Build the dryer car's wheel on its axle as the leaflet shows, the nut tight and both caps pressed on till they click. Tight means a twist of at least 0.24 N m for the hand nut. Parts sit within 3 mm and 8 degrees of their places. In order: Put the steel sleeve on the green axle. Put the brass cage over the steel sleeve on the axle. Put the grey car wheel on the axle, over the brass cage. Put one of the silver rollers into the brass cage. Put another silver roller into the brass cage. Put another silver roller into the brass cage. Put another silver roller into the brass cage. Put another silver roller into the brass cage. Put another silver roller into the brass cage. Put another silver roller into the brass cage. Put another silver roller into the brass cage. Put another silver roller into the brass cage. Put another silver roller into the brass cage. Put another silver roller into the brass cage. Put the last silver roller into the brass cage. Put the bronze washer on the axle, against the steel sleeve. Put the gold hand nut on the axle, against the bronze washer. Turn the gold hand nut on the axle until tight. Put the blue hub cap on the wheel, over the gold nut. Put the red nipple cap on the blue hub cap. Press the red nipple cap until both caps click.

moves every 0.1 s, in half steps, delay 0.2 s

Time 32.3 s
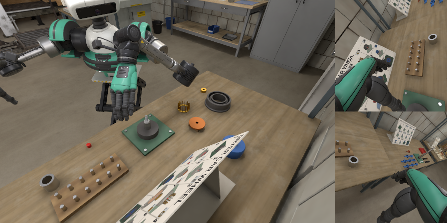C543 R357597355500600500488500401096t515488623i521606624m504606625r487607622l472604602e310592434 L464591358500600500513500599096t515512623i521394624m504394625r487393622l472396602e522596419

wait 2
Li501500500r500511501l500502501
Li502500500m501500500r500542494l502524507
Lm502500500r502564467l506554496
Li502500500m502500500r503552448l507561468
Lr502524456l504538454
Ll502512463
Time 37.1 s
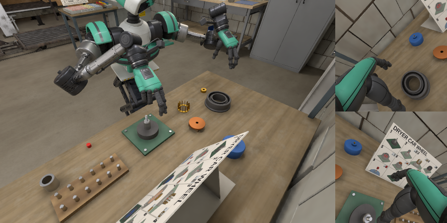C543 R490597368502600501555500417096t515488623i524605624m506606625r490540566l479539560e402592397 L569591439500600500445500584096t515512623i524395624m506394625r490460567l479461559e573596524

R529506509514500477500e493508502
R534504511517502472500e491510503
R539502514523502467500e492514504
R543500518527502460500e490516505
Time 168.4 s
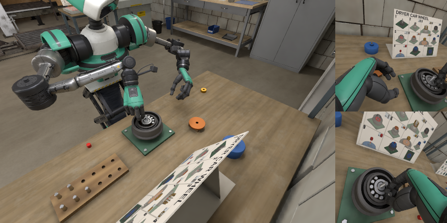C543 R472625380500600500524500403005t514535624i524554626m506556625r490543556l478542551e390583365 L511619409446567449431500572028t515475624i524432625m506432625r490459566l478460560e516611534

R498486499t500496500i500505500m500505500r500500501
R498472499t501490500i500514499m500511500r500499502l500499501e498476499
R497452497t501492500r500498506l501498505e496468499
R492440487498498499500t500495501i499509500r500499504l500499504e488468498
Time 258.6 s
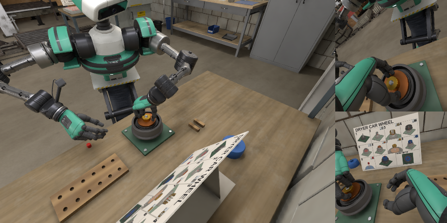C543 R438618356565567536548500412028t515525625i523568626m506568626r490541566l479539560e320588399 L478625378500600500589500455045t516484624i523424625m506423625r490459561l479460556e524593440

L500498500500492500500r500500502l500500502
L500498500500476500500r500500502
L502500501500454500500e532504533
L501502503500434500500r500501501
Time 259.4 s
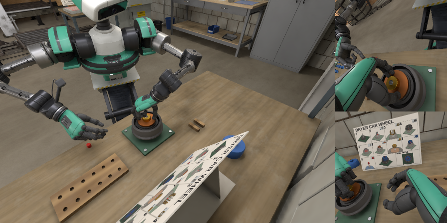C543 R439618356565567536548500412028t515525625i523568626m506568626r490541566l479539560e320588399 L478625378501600500599499514046t515484624i523423625m507423625r490460566l478461559e534595452

L499500502499398502500
L498498499500398500500
L498498499500398500500
L498498499498396499500
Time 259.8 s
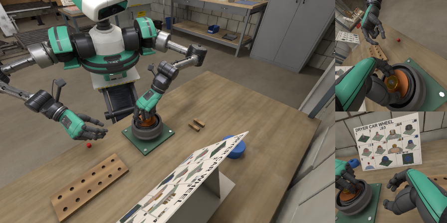C543 R439618356565567536548500412028t515525625i523568626m506568626r490541566l479539560e320588399 L478625378500600500572500570046t515484624i524423625m506422625r490460566l478461559e541592463

L500500500498402499500
L498498499498410499500
L500498500500426500500e482494463
L500498500500446500500
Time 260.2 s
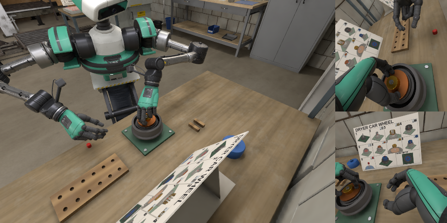C543 R438618356565567536548500412028t515525625i523568626m506568626r490541566l479539560e320588399 L478625378500600500503500600046t515484624i524423625m506422625r490460566l478461559e540591461

L501498498501468498500
L500500500501486498500
hold
hold
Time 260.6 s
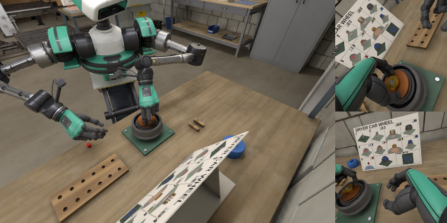C543 R438618356565567536548500412028t515525625i523568626m506568626r490541566l479539560e320588399 L478624377500600499477501597046t515484624i524423625m506422625r490460566l478461559e537590457

hold
Lt500497500i500503500m501502500
Lt500495500i500505500m501505500
Lt500495500
Lt500495500i500505500m500505500
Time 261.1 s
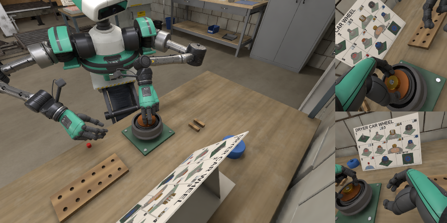C543 R438618356565567536548500412028t515525625i523568626m506568626r490541566l479539560e320588399 L478624378501600500477500597042t515482624i524425625m507424625r490460566l478461559e537590457

Lt500496500i500505500m500505500
Lt500496500i500505500m500505500
Lt500496500i499502500m500505500
Lt500499500i499500500m500499500
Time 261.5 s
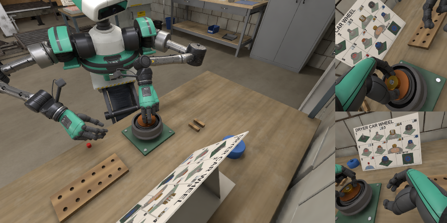C543 R438618356565567536548500412028t515525625i523568626m506568626r490541566l479539560e320588399 L478624377501600500477500597031t515477625i524431626m507430625r490460566l478461559e537590457

Lt500492498i499505499m499504499r500500499
Lt501483496i499510498m499508497r500500497l500500498
Lt502476492i499513496m499513495l501500497
Lt502478493r500500497
L499498502500504500500t502477493i498513497m500512496r500500497l501499498
L500498500500524500500i498513497l501500498
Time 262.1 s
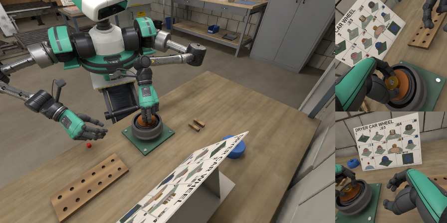C543 R438618356565567536548500412028t515525625i523568626m506568626r490541566l479539560e320588399 L478625378501600500477500597027t515474624i524432625m506432625r490460563l479460557e537591457

L500498500500546500500r500500497l500500498
L499498502500560500500l500500498
L497498501500564500500r500499497l500500498
L497498501499564502500t498477492l500499498
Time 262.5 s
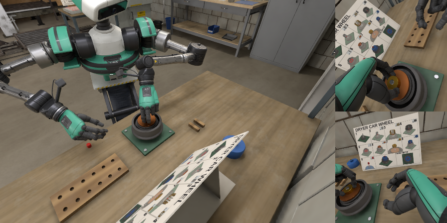C543 R439618356565567536548500412028t515525625i523568626m506568626r490541566l479539560e320588399 L478624378501600500503500600027t518474624i524432626m506432625r490460560l479460554e540591461

L497498503499562502500
L497500503500562500500t495477492r499499498l500499498e505498510
L495500503500560500500
L495500503500542500500
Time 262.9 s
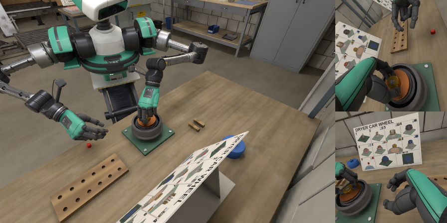C543 R439618356565567536548500412028t515525625i523568626m506568626r490541566l479539560e320588399 L479624377500600499539500592027t520474624i524431626m505433625r490459558l479459552e541591465

Lt491478493r500498499l500499499
hold
hold
Lt494489497i499506498m501505498r500501500
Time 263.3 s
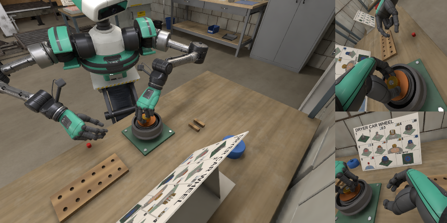C543 R438618356565567536548500412028t515525625i523568626m506568626r490541566l479539560e320588399 L478624378500600499559500581026t521474624i524433625m505432625r490458556l478458550e541591464

L499498502t501500500i499500500m500501500l500501500
Lt500501500i500499500m500499500
Lt500502500i500498500m500499500
Lt499502500i500498500m500498500
Lt499502500i500497500m500498500
Lt497508500i500492500m501492500r500502502l501501503
Lt496507500m501492500r500501506
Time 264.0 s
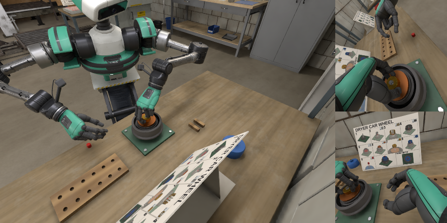C543 R438618356565567536548500412028t515525625i523568626m506568626r490541566l479539560e320588399 L478624378500600499560500580032t522477624i524430626m505429625r490458556l478459551e541591464

Lt495505500m501495500r500501505l501501506
Lt496502500l500501504
L500500500500492500500r500499504
L500500500500476500500l500500502
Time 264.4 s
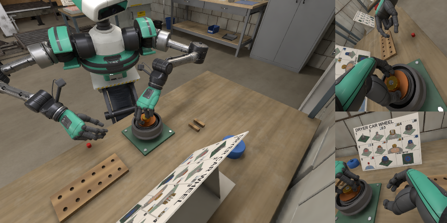C543 R438618356565567536548500412028t515525625i523568626m506568626r490541566l479539560e320588399 L478624378500600499560500580046t517483624i524423625m506422625r490460561l478460556e541591464

L500500500500456500500r500499503
L500498500500440500500r500500502l501500502
L500498500500438500500
L498498499500450500500r500501501
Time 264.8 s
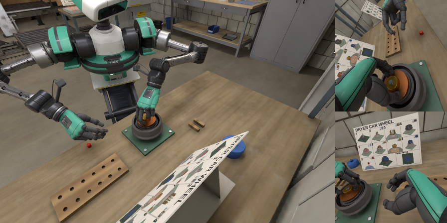C543 R439618356565567536548500412028t515525625i523568626m506568626r490541566l479539560e320588399 L478625378500600500536500593046t516484624i524422625m506422625r490459565l478461558e541591464

L500500500500468500500r500501501l500500501
L500500500
L500500500500496500500
hold
